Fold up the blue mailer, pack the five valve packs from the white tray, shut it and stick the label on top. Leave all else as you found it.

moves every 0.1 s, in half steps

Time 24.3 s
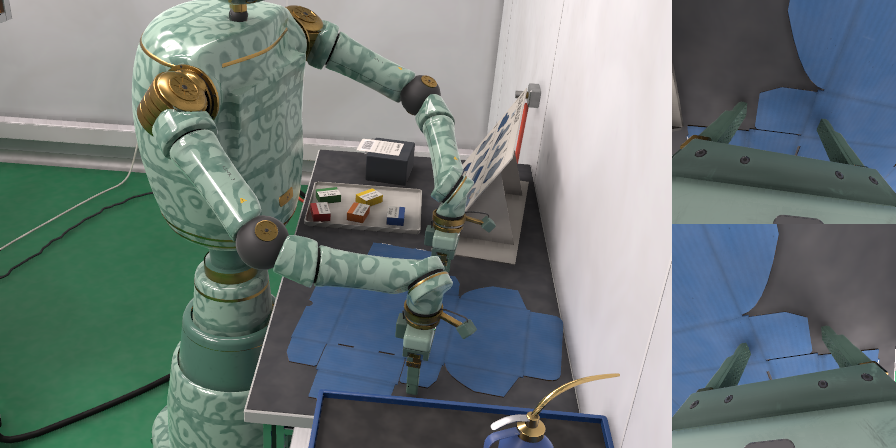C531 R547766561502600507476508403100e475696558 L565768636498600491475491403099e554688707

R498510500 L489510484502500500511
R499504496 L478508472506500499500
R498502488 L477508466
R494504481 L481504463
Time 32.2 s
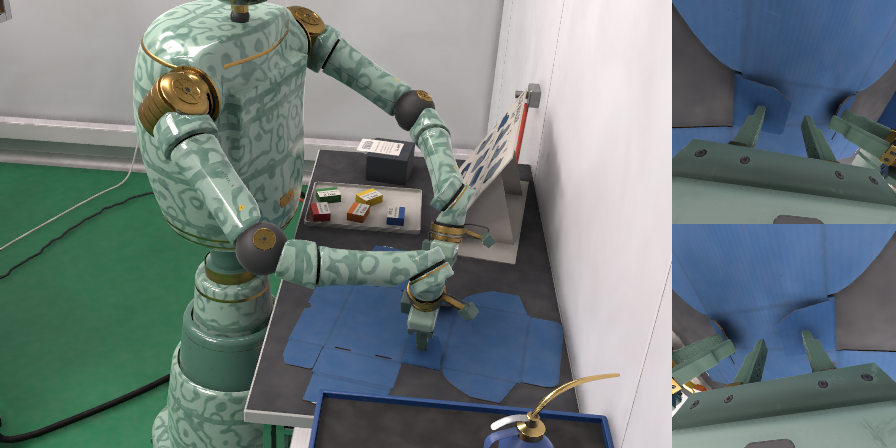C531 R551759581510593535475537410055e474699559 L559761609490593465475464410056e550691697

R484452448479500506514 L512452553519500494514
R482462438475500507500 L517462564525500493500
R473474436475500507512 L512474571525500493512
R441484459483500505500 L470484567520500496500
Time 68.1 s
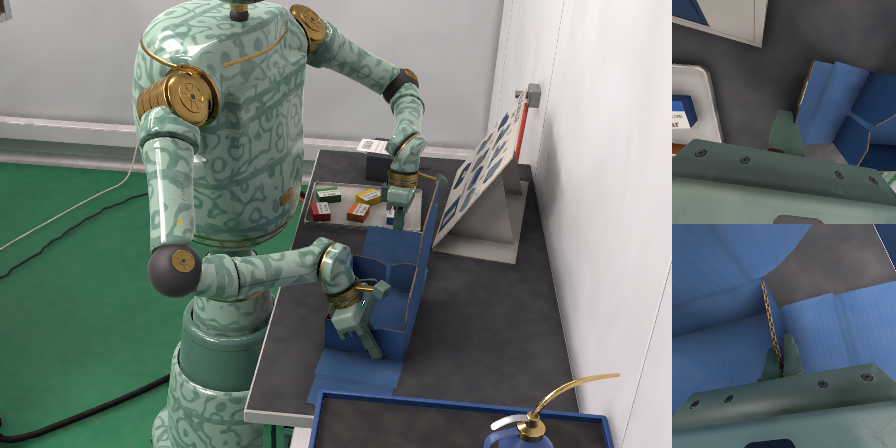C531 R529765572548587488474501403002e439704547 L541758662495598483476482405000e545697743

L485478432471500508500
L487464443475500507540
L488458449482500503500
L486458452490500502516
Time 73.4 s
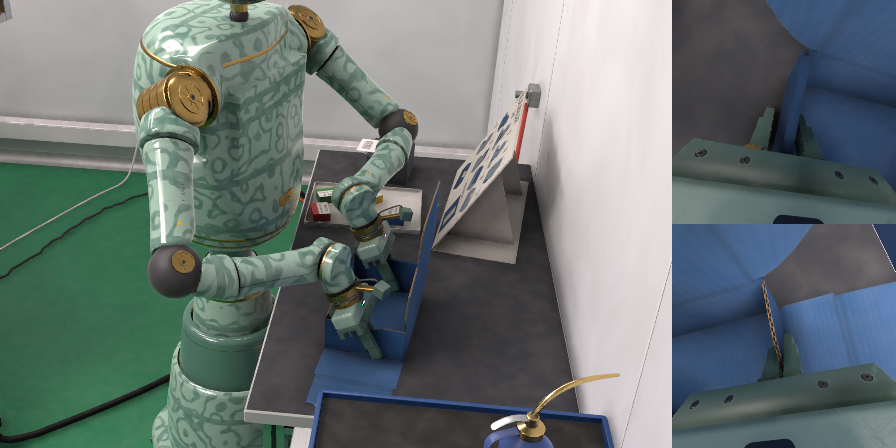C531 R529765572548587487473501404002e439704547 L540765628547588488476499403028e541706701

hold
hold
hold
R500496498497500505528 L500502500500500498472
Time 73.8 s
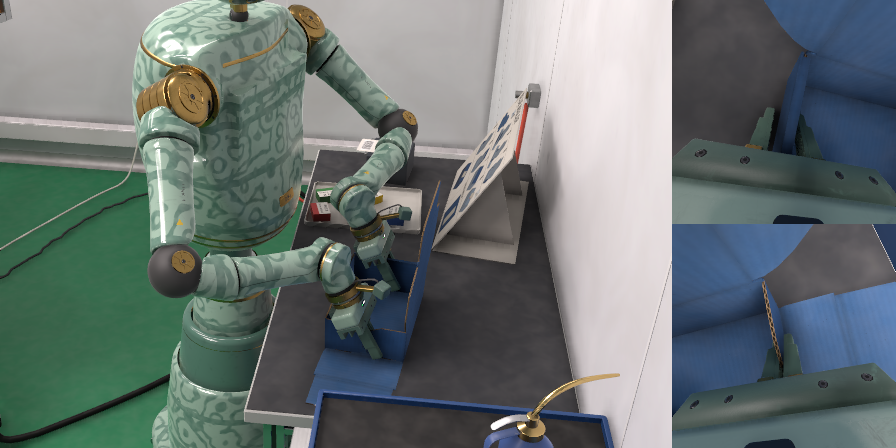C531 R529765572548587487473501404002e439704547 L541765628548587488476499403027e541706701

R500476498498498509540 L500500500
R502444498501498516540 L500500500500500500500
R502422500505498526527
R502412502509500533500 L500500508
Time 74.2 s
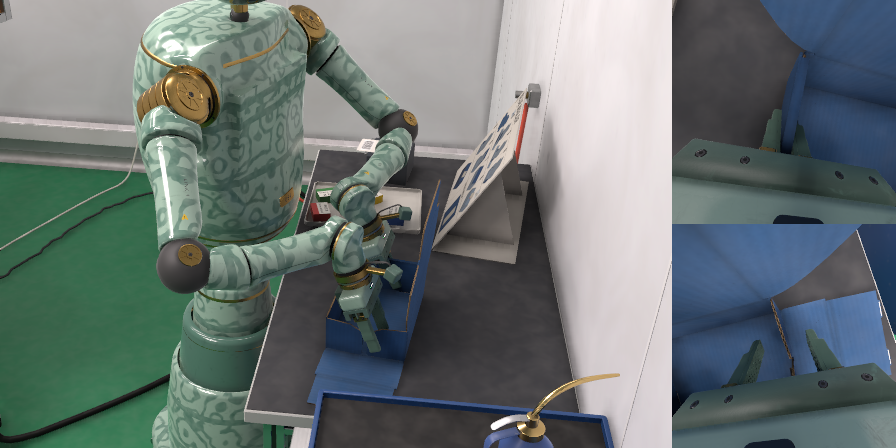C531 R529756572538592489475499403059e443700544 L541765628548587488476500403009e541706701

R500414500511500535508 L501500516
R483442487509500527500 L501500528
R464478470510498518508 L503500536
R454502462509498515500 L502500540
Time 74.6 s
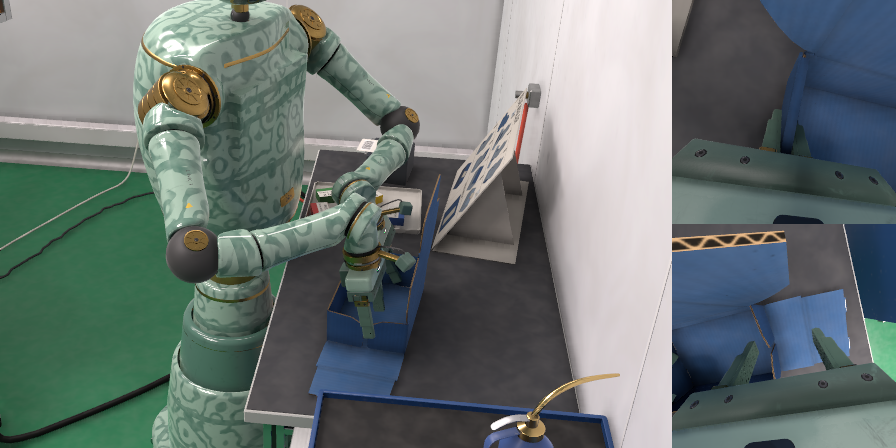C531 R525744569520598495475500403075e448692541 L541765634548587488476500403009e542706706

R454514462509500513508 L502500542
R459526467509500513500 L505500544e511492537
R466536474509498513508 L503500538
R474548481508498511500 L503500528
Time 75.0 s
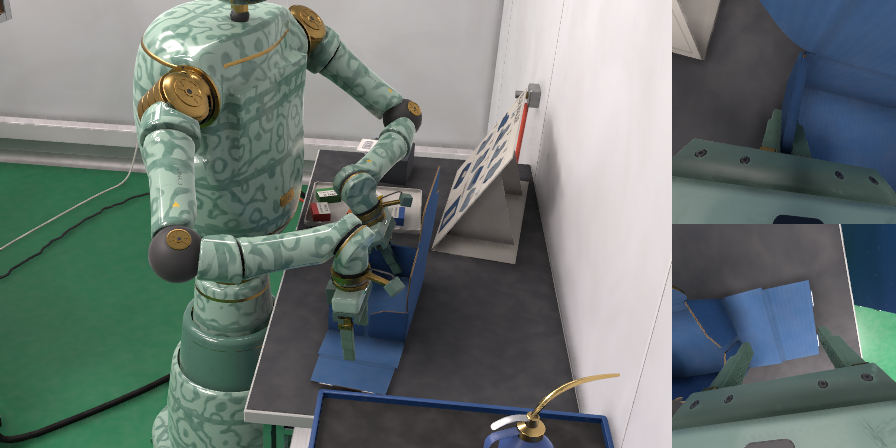C531 R516750561510599502476505403091e441691539 L542765643548587488476500403009e544705714

R481554485508500511508 L501500516
R486556493507500513500 L500500508
R491554498506498511500
R494534499 L500506500
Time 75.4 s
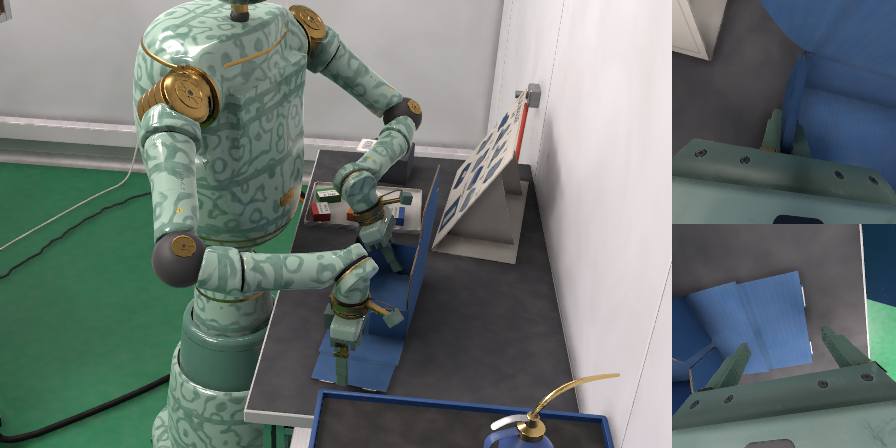C531 R514762559502600507477508403099e442694541 L542765645548587488476500403009e544705716

R498512498500500502500 L500510500
R500500500
hold
hold
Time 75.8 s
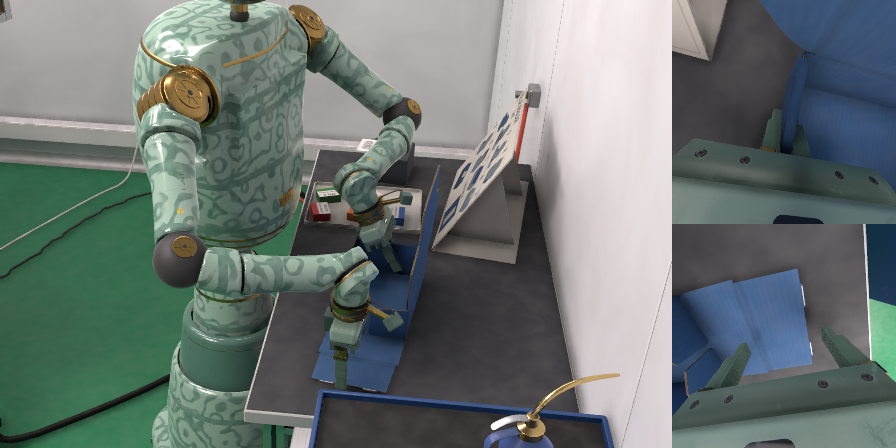C531 R514762559502600507477507403099e442695541 L542765645548587488476500403009e544705716

hold
R502510500502502500500
R502522498
R500526500
R500520500
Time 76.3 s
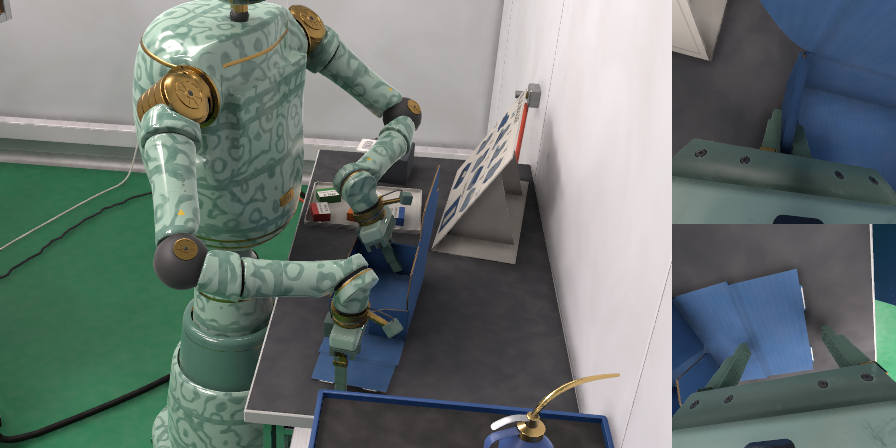C531 R514766559502600508476508403099e443697542 L542765645548587488476500403009e544705716

R500512500
R500506500502500500500
hold
hold
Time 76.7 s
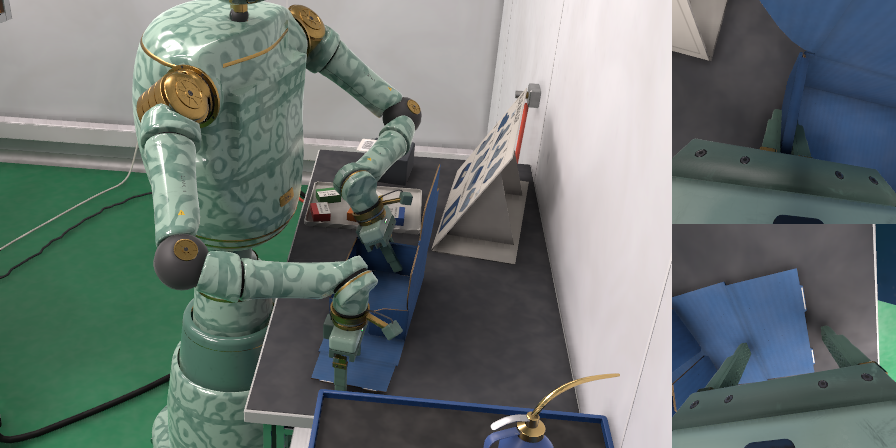C531 R514767559502600508475508403099e443697543 L542765645548587488476500403009e544705716

R506508519498498502511
R513506536496498503500
R514504540
R509502527
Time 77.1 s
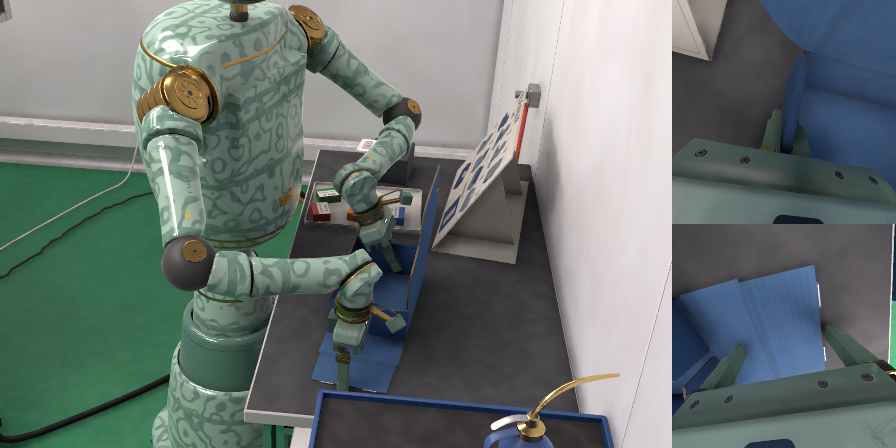C531 R515767563501600504475504403110e446698544 L542765645548587488476500403009e544705716

R505500517
R504498511
R504490511
R504480511
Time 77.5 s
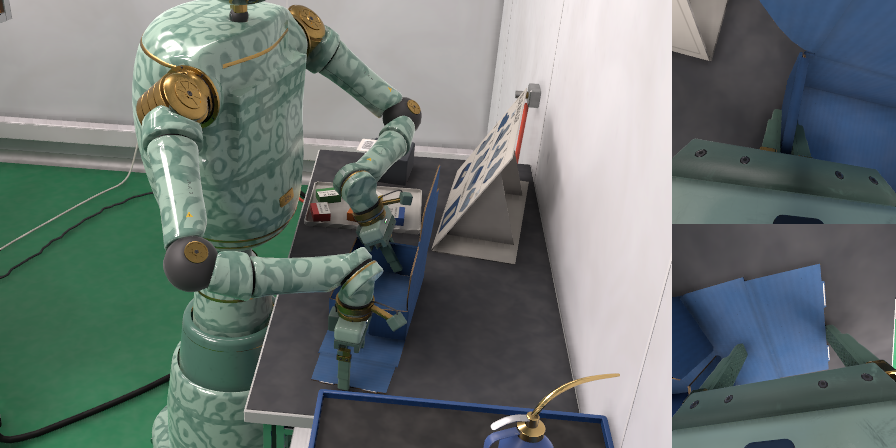C531 R516766565501600504476504403110e446698544 L542765645548587488476500403009e544705716

R505468515
R506464519506500497500
R507460525509500496500
R507460527514500497500
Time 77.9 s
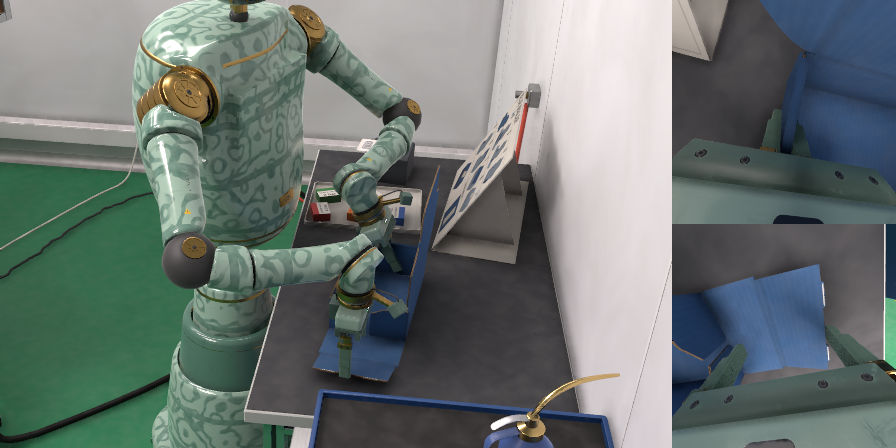C531 R516759566502600506476506403110e446695542 L542765645548587489476501403009e544705716

R510462533514500497500
R511466535514500497500
R512470538516498497500
R508476531515498495490
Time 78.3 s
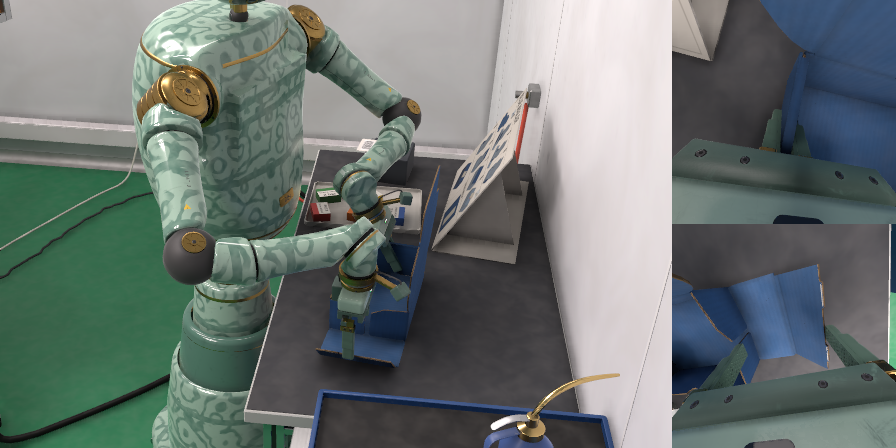C531 R517752571503599512475512404110e447693541 L542765645548587489476501403009e544705716

R500476498519498494500
R491482463523498493489
R485502434525500493500
R482530430525500493495
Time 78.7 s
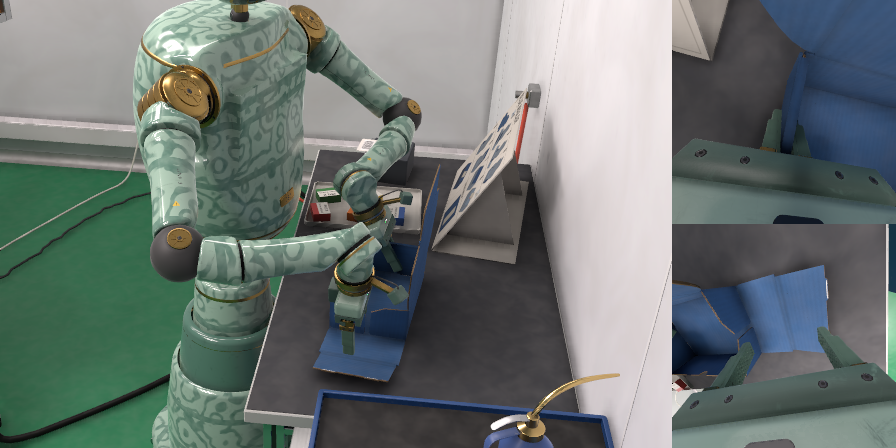C531 R516749565506596526477526406089e441690539 L542765645548587488476500403009e544705716

R486556452521500494500
R494566479513500495500
R499546496508500498500
R500518498
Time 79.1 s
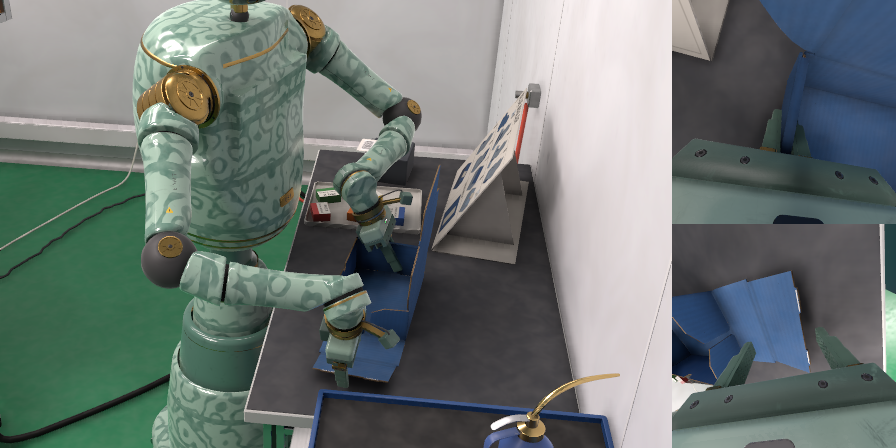C531 R514759559509593536478537410084e438695541 L542765645548587488476500403009e544705716

hold
R500500500
hold
hold
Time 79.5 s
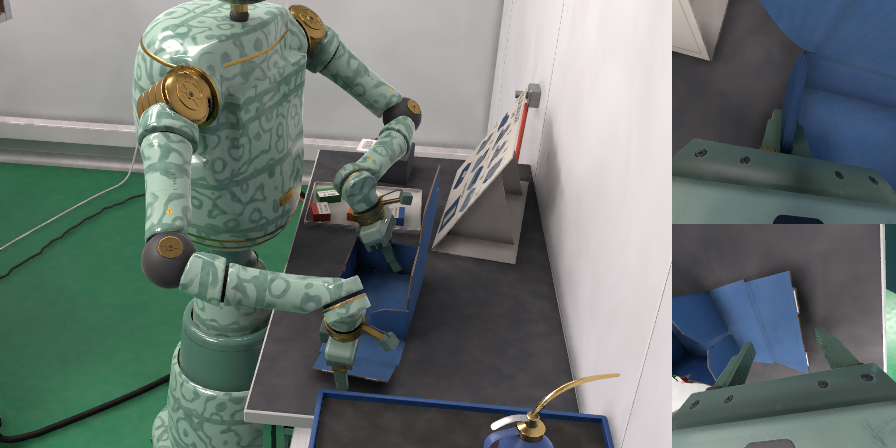C531 R514760558509593537478538410084e438695541 L542765645548587488476500403009e544705716

R502500500
hold
R502500500
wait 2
R504508509
R508514519
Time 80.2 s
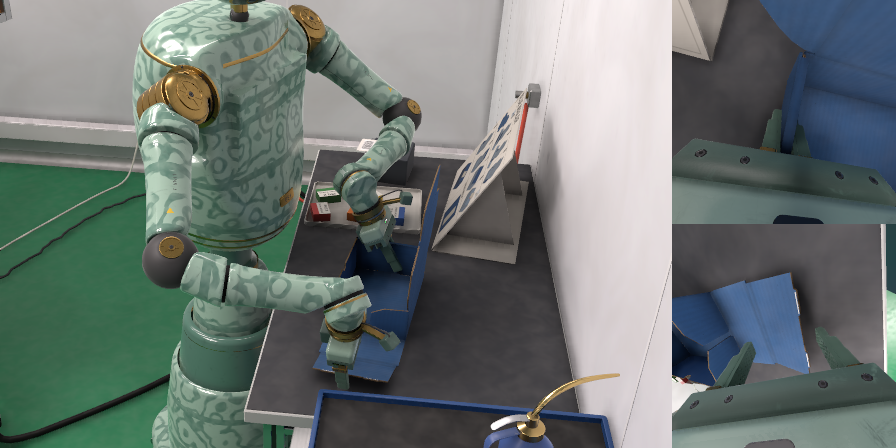C531 R514761559509593537478538410084e439695541 L542765645548587488476500403009e544705716

R507510523
R506500521500502500495
R505488515
R504480511500500500492
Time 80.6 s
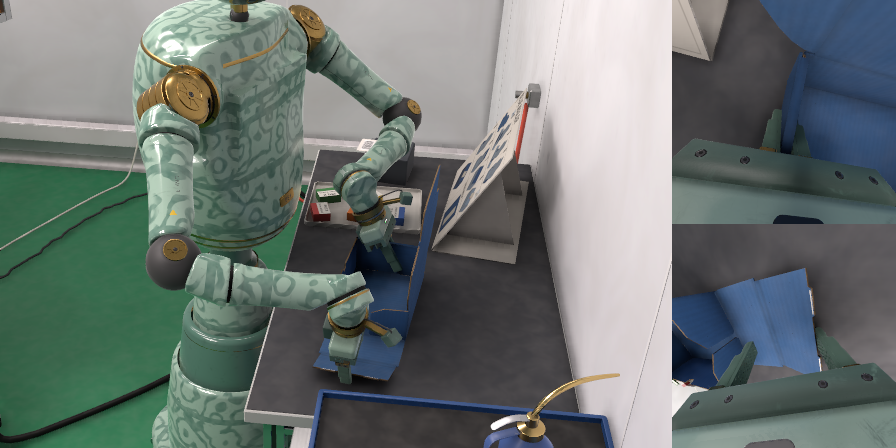C531 R516761563509593537477538410080e440696542 L542765645548587489476501403009e544705716

R504476509498498500500
R504476511496500501488
R504478511494500501500
R505482513492500502476
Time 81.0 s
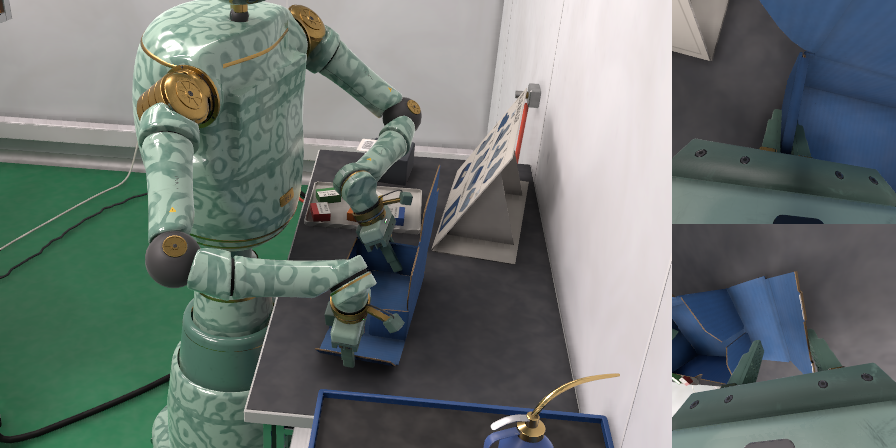C531 R516756565508594534477535409060e440694540 L542765645548587489476501403009e544705716

R503490506490500502500
R500496498489500504500
hold
hold
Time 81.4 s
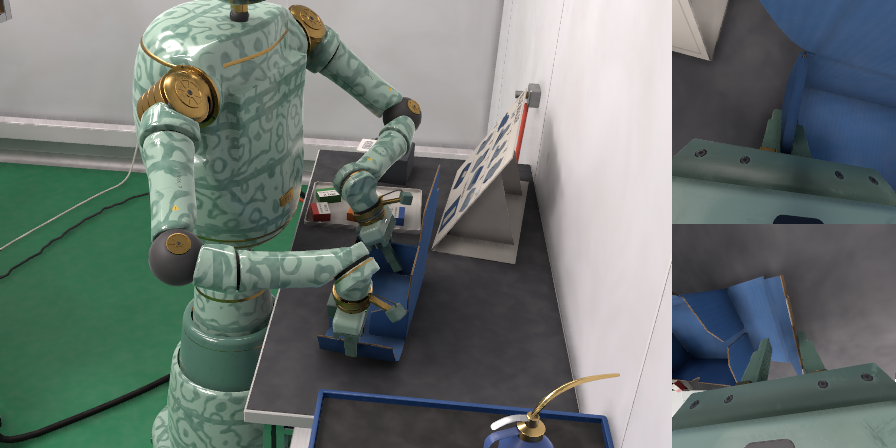C531 R516754566507596527477528407036e441693540 L542765645548587488476500403009e544705716

hold
R502500500500500500464
hold
hold
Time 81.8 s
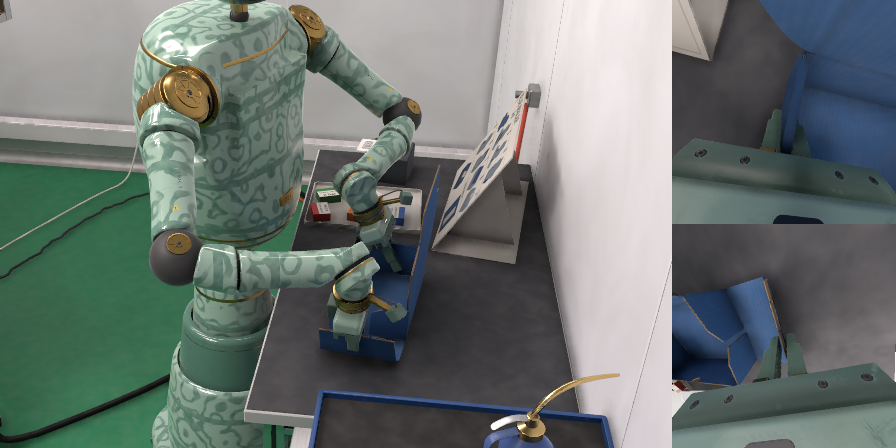C531 R517754566507596528477528407002e442693540 L542765644548587488476500403009e544705716

hold
hold
hold
R501490504483500505500
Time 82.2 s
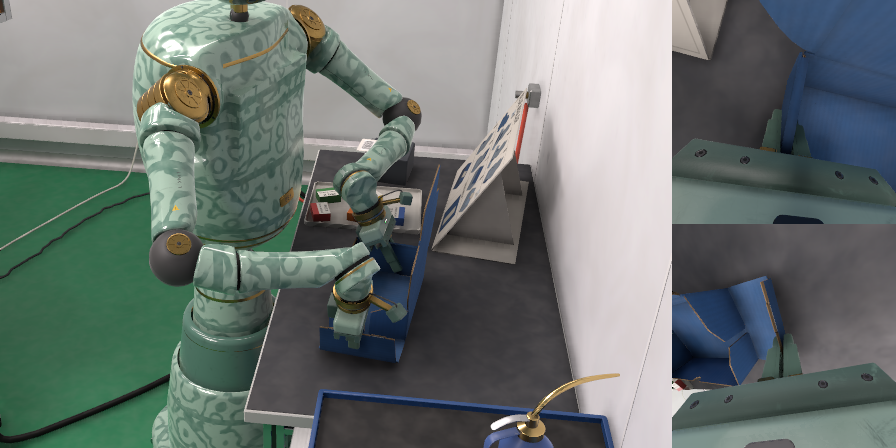C531 R517754566507596527477528407002e441693540 L542765644548587488476500403009e544705716

R502478512467500509500
R505470517462500512500
R506472521463500511500
R507474523465500509500
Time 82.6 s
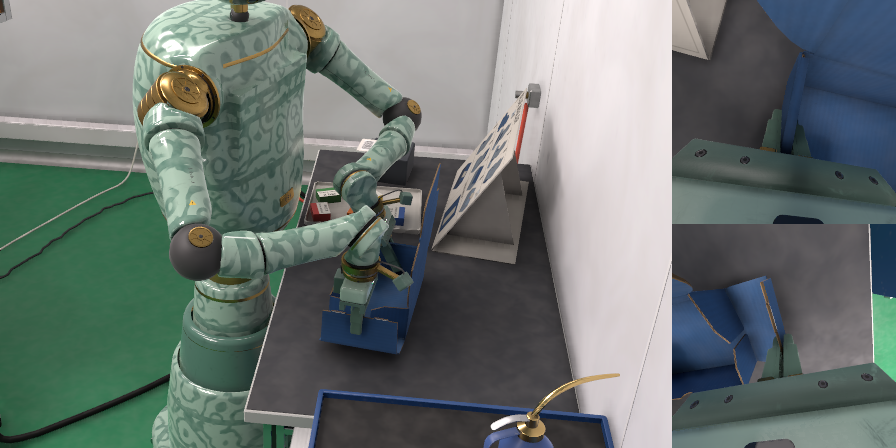C531 R517749569500600503476503403002e450690541 L542765644548587487476499403009e544705716

R507476527465500509500
R510476529465500509500
R510478531465500509500
R510482533465500509500
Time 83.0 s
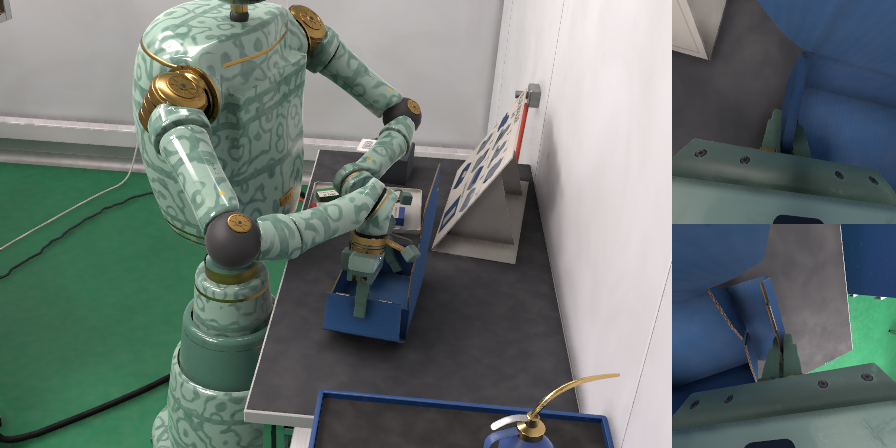C531 R519744575493596473477472407002e464687544 L542765644548587488476499403009e544705716

R511484535463500509500
R511486535463500509500
R509484525469500506518e567470542
R497470484492500502500e500478492
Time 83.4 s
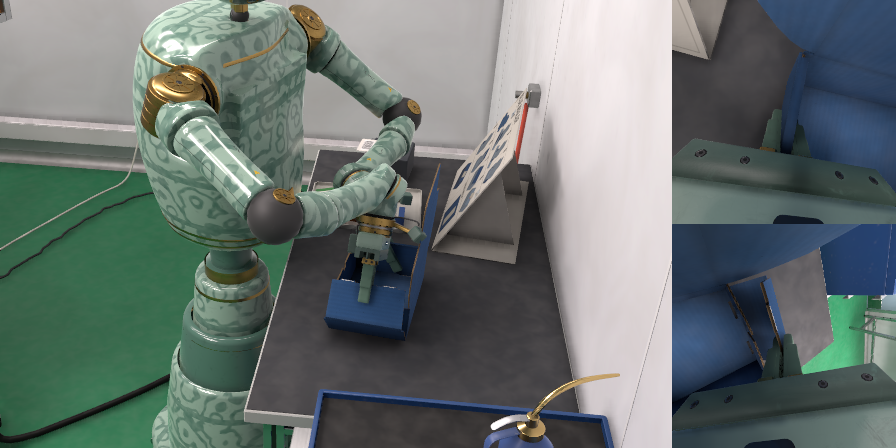C531 R520741581488586451479450416016e480680553 L542765644548587487476499403009e544705716

R485456442517500495500e432488444
R476470419533500491500
R477496415539500490490
R478522417539500490500
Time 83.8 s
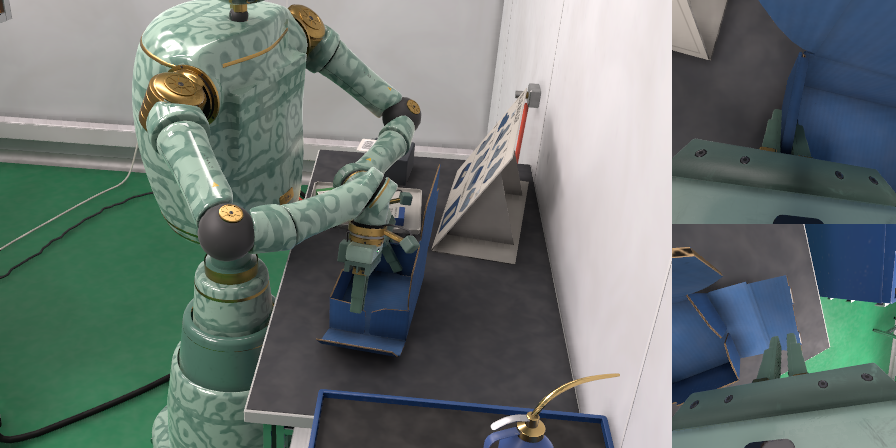C531 R516736566492595469477468408010e462681541 L542765644548587488476500403009e544705716

R478538419537500491490
R480558431535500491500
R488574451535500489500
R497580486537502489500
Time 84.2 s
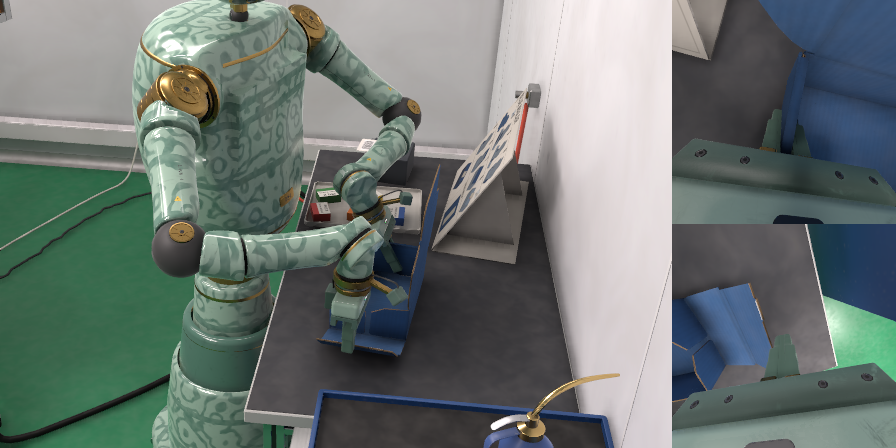C531 R513749551499600499476498403000e444687538 L542765644548587488476500403009e544705716

R506574519537502489500
R514544550535500489500
R518508570533500490515
R518480570529500492500
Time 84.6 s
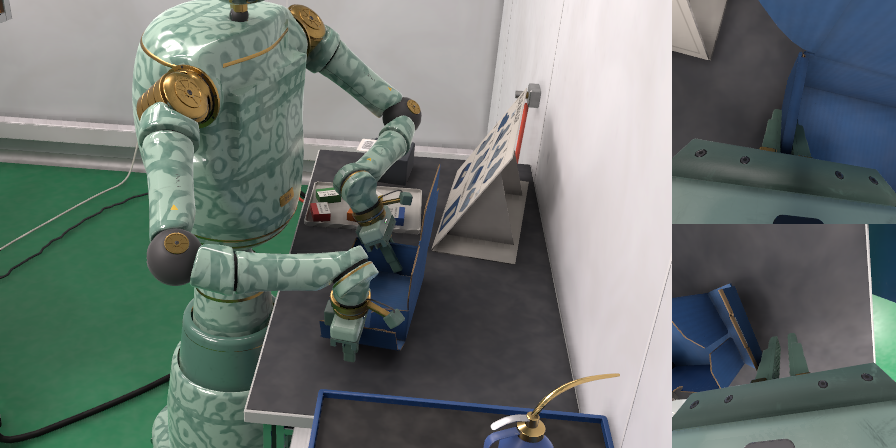C531 R515756560505598521476521405012e441692540 L542765644548587488476500403009e544705716

R515466558525500493528
R514458548518500497500
R513458546510500498516
R517466554
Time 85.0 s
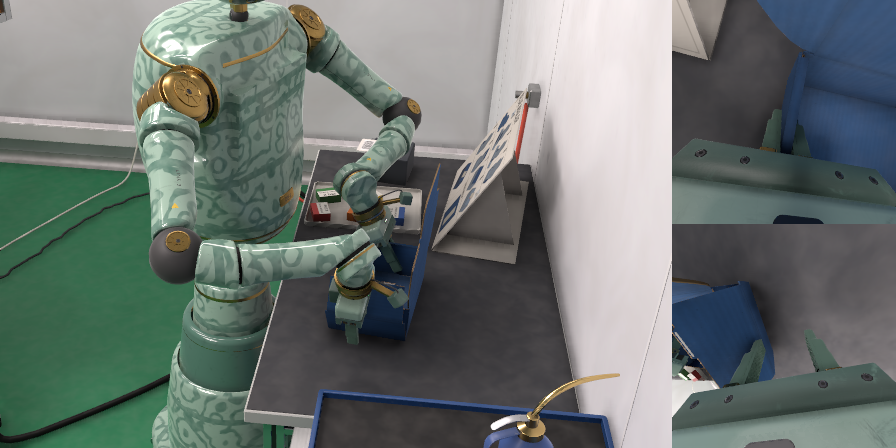C531 R517748571508594533477534409056e442692540 L542765644548587488476500403009e544705717

R519478564502500500504
R517492568
R519504568500500500494
R516516560e529528523
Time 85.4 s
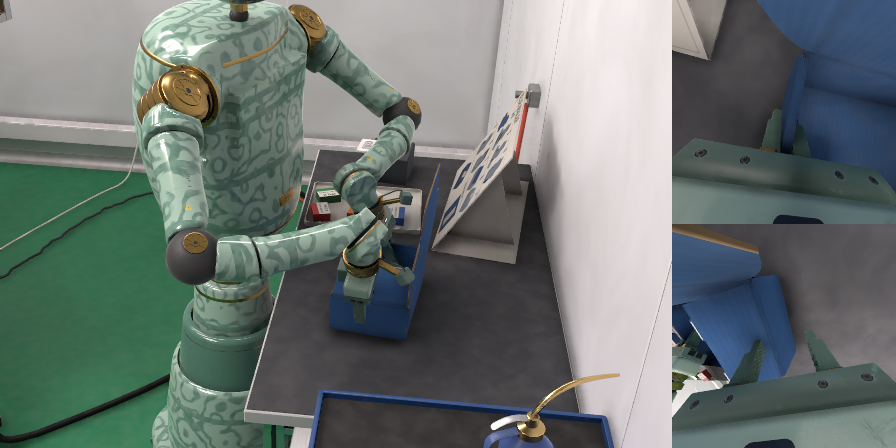C531 R521746586508594533477534409053e448693542 L542765644548587488476499403009e544705717

R514524550500500500490
R515526536493500504500
R521522522484500503500
R520518510482500500500
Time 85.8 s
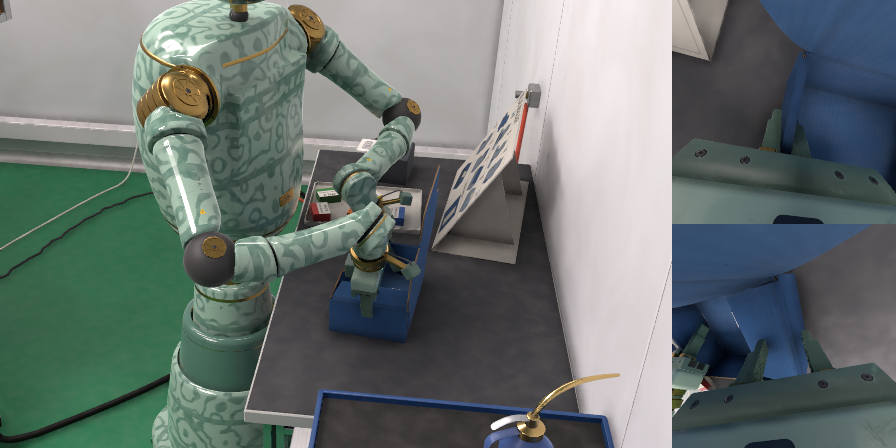C531 R525750592507596527477528407047e454697546 L542765644548587489476501403009e544705716

R516518499481500496497
R513516493480500494500
R513514493480502492500
R513514493480502492500
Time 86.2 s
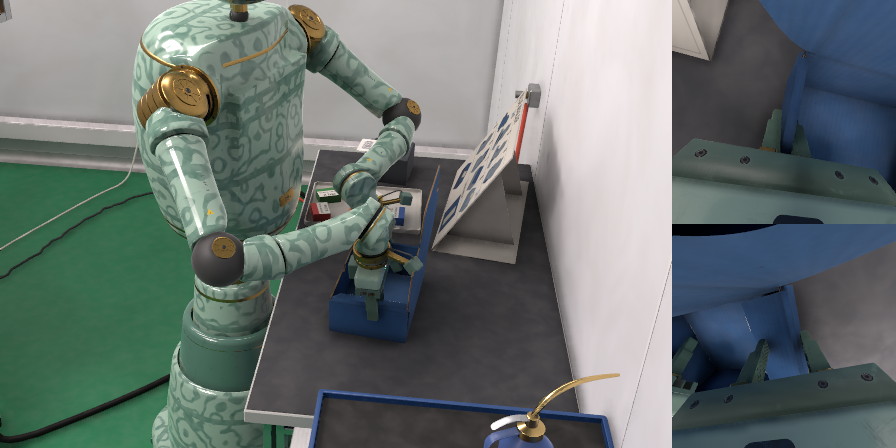C531 R527753592512598514477517404044e457699548 L542765644548587489476501403009e544705716

R513514493480502492496
R513516493480502490500
R511516494481502487492
R508520490480504481500
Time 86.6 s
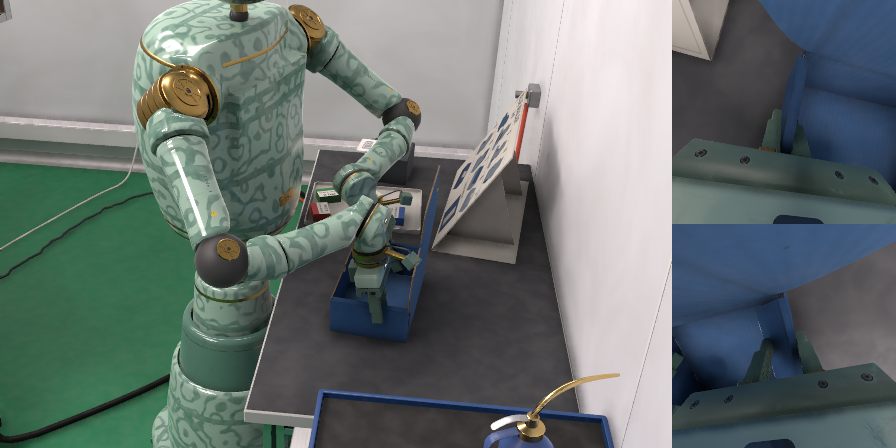C531 R530755590520598500477505403033e458700550 L542765645549587489477501403009e544705716

R506524491479504476490
R502522487484502472490
R500518490491500473490
R498518490493500477490
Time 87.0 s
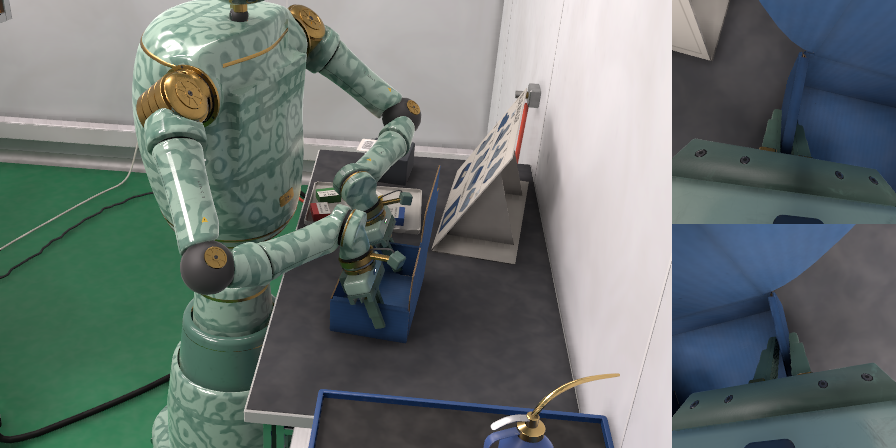C531 R530758589537593492476501403015e452704550 L542765645549587489477501403009e544705716

R496522491495500483500
R496526493493500487500
R496524493494500489486
R496516493495502493500
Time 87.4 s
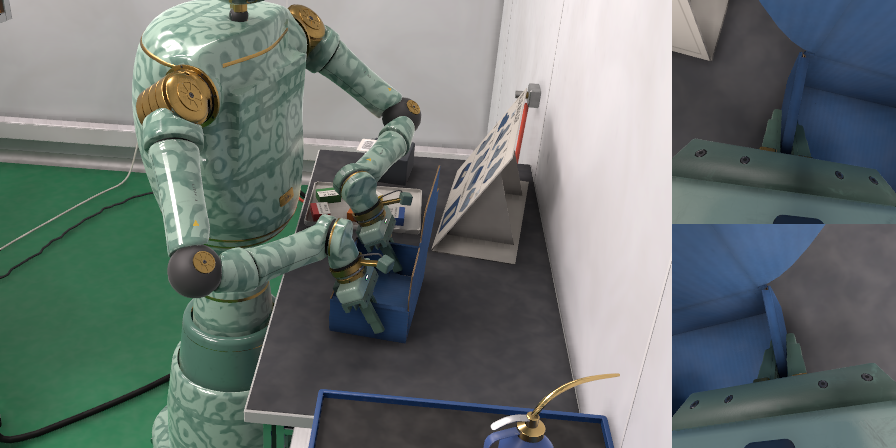C531 R530761588547588490477501403009e446706550 L542765645548587489476501403009e544705716

R497514496495502497500
hold
hold
hold
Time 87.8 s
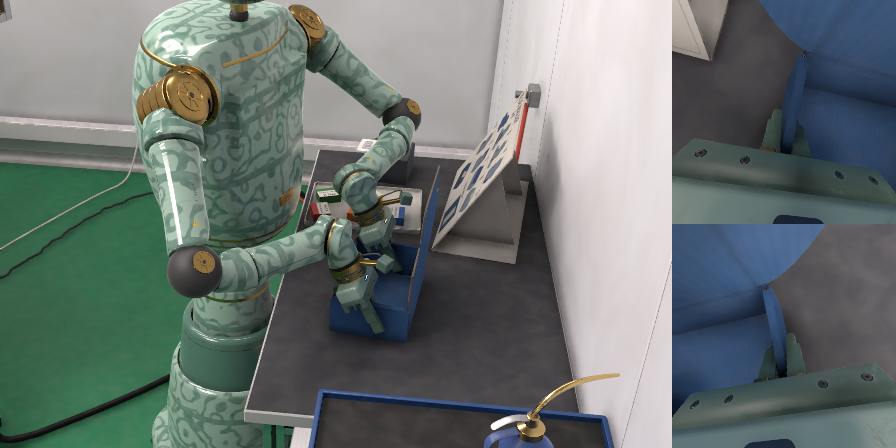C531 R530761588548587490477501403008e446706550 L542765645548587489476501403009e544705716

hold
R497524496498502498509
R497532496
R497534496498502500509
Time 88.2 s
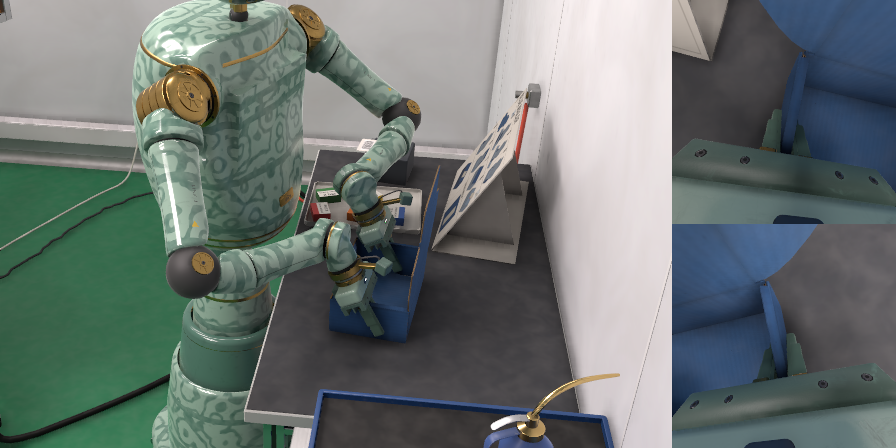C531 R530763588548587489477501403009e446707550 L542765645548587489476501403009e544705716

R497534496498502500500
R499532496
R499532496
hold
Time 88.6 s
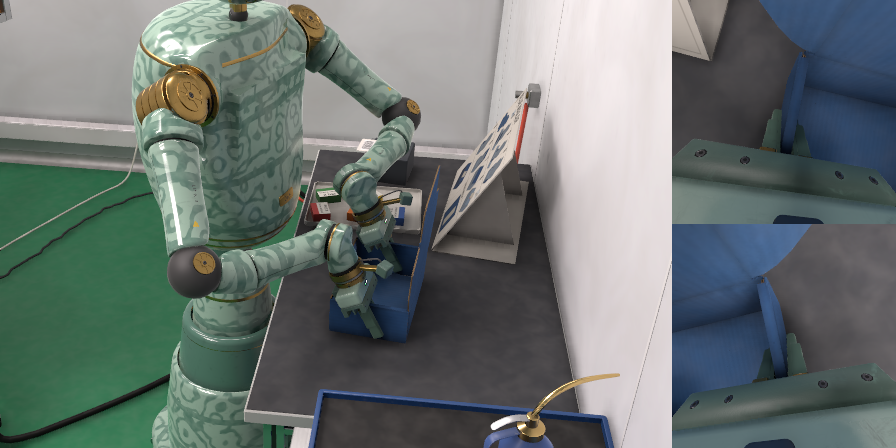C531 R530764588547588489477501403010e446707551 L542765645548587489476501403009e544705716

hold
hold
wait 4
R501526496
R501514496
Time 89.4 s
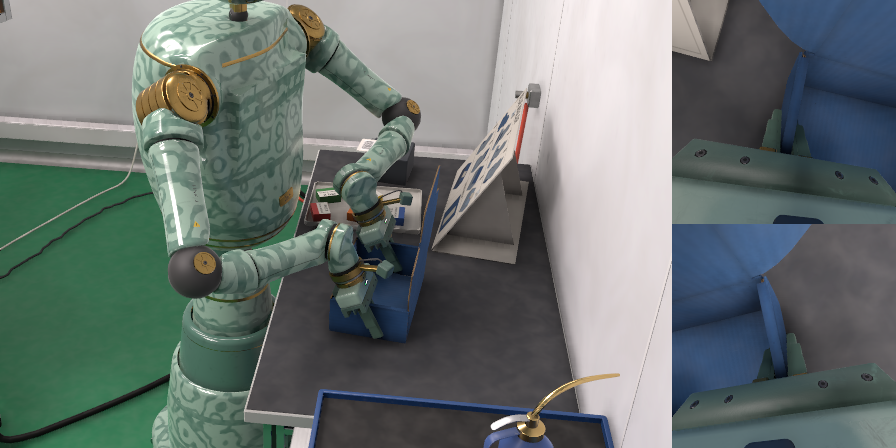C531 R530764588546588490477501403009e446707551 L542765645548587489476501403009e544705716

R501500496497502494518
R501496496
hold
R502500500
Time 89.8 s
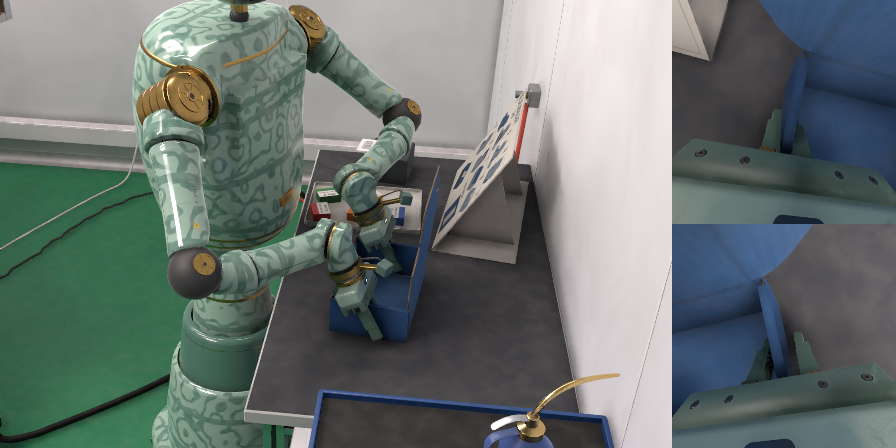C531 R530763588547588489476500403027e446707551 L542765645548587489476501403009e544705716

hold
hold
hold
hold
R500492500500500502503 L498494500499502504521
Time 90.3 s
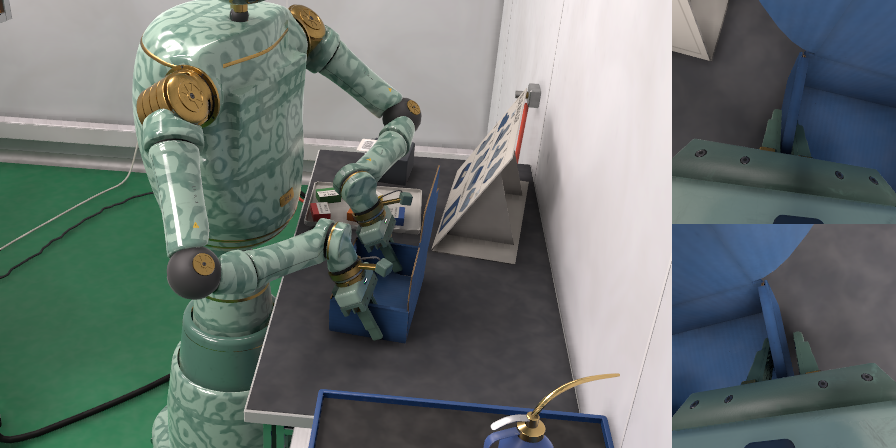C531 R530763588548587488476500403027e446707551 L542765645548587489476501403009e544705716

R500478500502500508517 L500476500500502508536
R502448500505500515500 L502444500501500516500
R500424502507500523505 L500422500505500526506e531452502
R502408502508500531500 L500410500506502531500e538438497
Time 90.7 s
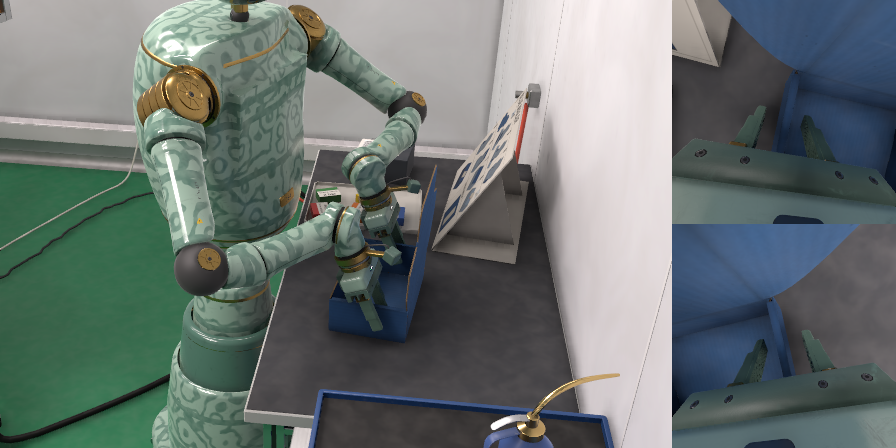C531 R530754588539592491476500403049e450703549 L542755645538592491476500403050e548699717

R502410502509500533500 L500410500509502533500e536438495
R502440502507500523500 L500442500507500523500e522460496
R500476502 L498478498
hold
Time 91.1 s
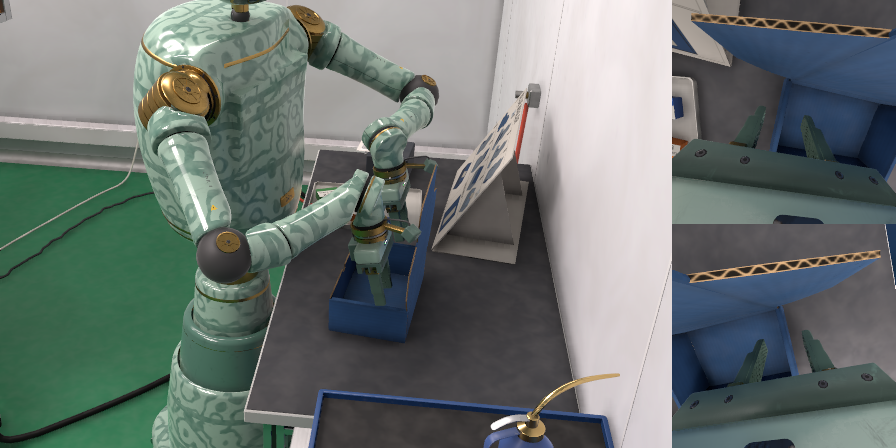C531 R530741588524597494476500403049e459696547 L543743644523597494476500403050e553691716

L498498500
hold
hold
L500500502
